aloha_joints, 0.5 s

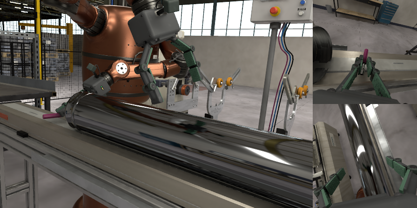R joints 78 73 -81 43 -57 68 -13, 737 -537 1034, 37 23 -90, -6 -96 -27, 138. L joints 70 -13 -89 86 45 -30 20, 227 -497 892, -21 -81 -54, -97 25 0, 15. Torso joints 405. Camera 1047 -1034 1115, -59 78 -19, 79 61 6
[1.224, -0.224, -1.552, 1.499, 0.785, -0.516, 0.354, 0.11, 1.353, 1.275, -1.409, 0.743, -0.990, 1.189, -0.225, 1.00, 0.405]

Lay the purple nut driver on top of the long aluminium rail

[1.205, -0.229, -1.569, 1.478, 0.776, -0.502, 0.346, 0.04, 1.353, 1.275, -1.409, 0.743, -0.990, 1.189, -0.225, 1.00, 0.405]
